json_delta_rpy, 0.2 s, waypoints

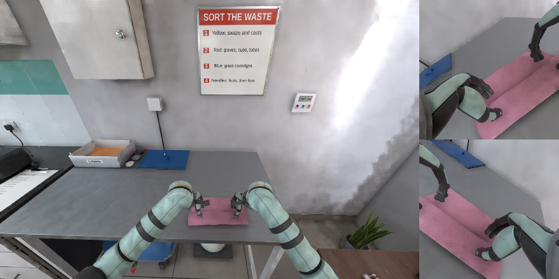R 478 -94 41, -16 26 -95, 99 1 -16, 32, tips 13 17 105, 18 61 105, 3 62 105. L 476 49 40, -15 -26 -95, -99 -1 16, 32, tips 12 -17 104, 18 -62 105, 3 -62 105. Base. Head 1 27. Camera 109 2 599, 87 2 -50, 2 -100 0

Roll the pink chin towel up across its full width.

{"right": {"position": {"x": -3.6, "y": 0.8, "z": 1.4}, "rotation": {"roll": 0.0, "pitch": -0.9, "yaw": 0.0}, "grip": 0.42, "thumb": {"thumb_x": 0.1, "thumb_y": -0.4, "thumb_z": 0.0}, "index": {"index_x": 0.0, "index_y": 2.0, "index_z": 0.0}, "middle": {"middle_x": 0.0, "middle_y": 0.8, "middle_z": 0.0}}, "left": {"position": {"x": -3.6, "y": -0.3, "z": 1.4}, "rotation": {"roll": 0.0, "pitch": -0.9, "yaw": 0.0}, "grip": 0.43, "thumb": {"thumb_x": 0.0, "thumb_y": 1.7, "thumb_z": 0.0}, "index": {"index_x": -0.3, "index_y": 0.0, "index_z": -0.4}, "middle": {"middle_x": 0.0, "middle_y": -0.1, "middle_z": 0.0}}, "base": {"forward": 0.0, "left": -0.3, "turn_left": 0.0}, "head": {"pan": 0.1, "tilt": 0.1}}
